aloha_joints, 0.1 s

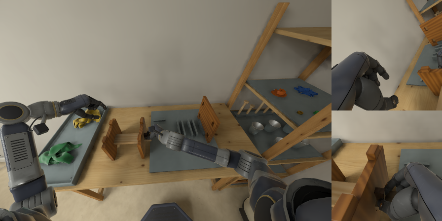R joints 33 46 -94 102 13 -51 100, 483 73 942, 7 68 -73, 99 -12 -1, 2, tips 17 35 124, 17 59 125, 7 45 63, -10 43 56, -22 41 51. L joints 59 48 -31 96 88 -89 -40, 500 267 1135, 32 -39 -86, -55 66 -51, 22, tips 15 -21 125, 15 -72 125, 6 -43 74, -10 -40 66, -21 -40 59. Torso joints 630. Base. Camera 116 -5 1495, 72 -6 -69, -8 -100 0
[1.029, 0.831, -0.538, 1.674, 1.533, -1.547, -0.692, 0.22, 0.015, -0.021, 0.125, 0.015, -0.072, 0.125, 0.006, -0.043, 0.074, -0.010, -0.040, 0.066, -0.021, -0.040, 0.059, 0.578, 0.807, -1.633, 1.772, 0.225, -0.895, 1.747, 0.02, 0.017, 0.035, 0.124, 0.017, 0.059, 0.125, 0.007, 0.045, 0.063, -0.010, 0.043, 0.056, -0.022, 0.041, 0.051, 0.630, 0.000, 0.000, 0.000]

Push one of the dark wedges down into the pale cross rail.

[1.030, 0.831, -0.538, 1.677, 1.534, -1.548, -0.691, 0.22, 0.015, -0.021, 0.124, 0.015, -0.071, 0.125, 0.006, -0.043, 0.074, -0.010, -0.040, 0.066, -0.021, -0.040, 0.058, 0.568, 0.811, -1.622, 1.780, 0.230, -0.911, 1.748, 0.08, 0.017, 0.031, 0.124, 0.016, 0.062, 0.125, 0.007, 0.045, 0.063, -0.010, 0.043, 0.055, -0.021, 0.041, 0.051, 0.630, 0.000, 0.000, 0.000]
